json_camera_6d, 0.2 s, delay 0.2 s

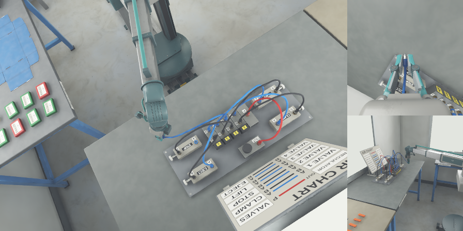R -55 88 1038, 1 44 90, 43 -81 39, 12. Base. Camera 1066, -19 -31 -93
{"arm": {"position": [-0.055, 0.088, 1.038], "rotation": [-0.900, -0.385, 0.203, 0.435, -0.812, 0.390], "gripper": 0.012}, "base": [0.000, 0.000, 0.000]}

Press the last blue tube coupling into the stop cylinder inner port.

{"arm": {"position": [-0.001, 0.078, 1.012], "rotation": [-0.738, -0.392, 0.549, 0.606, -0.744, 0.284], "gripper": 0.000}, "base": [0.000, 0.000, 0.000]}
